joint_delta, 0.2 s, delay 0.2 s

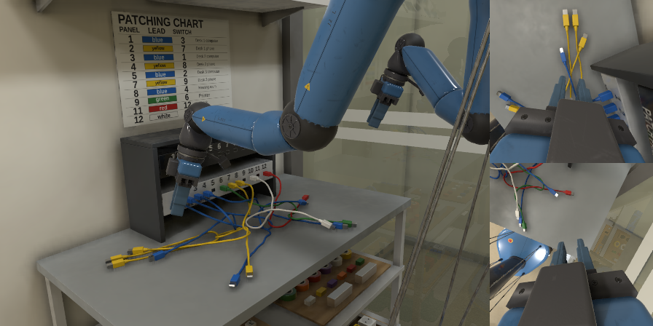R joints 33 -8 136 17 -111 -61, 384 -341 264, 39 8 -92, 57 -81 17, 24. L joints -5 21 73 -16 -85 62, 600 230 112, 17 27 -95, 84 -54 0, 24. Torso joints 800. Base. Camera -140 761 437, 67 -70 -24, -73 -69 -4

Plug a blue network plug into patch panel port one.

R501500500501500499500 L538539367495552631500 B500500500
